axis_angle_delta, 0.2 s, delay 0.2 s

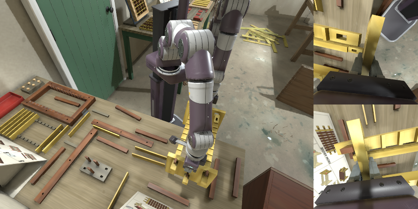R 449 -415 176, 1 0 -100, -47 88 -1, 22. L 294 -128 162, 9 -13 -99, -46 87 -16, 22. Base. Camera 549 -688 845, -50 43 -75, 64 77 2

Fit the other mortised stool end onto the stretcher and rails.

right position: 0.0 0.0 0.2; rotation: 0.89 0.46 -0.04 0.4; gripper: 0.0
left position: 0.4 -0.5 0.2; rotation: 0.84 0.52 0.18 0.5; gripper: 0.0
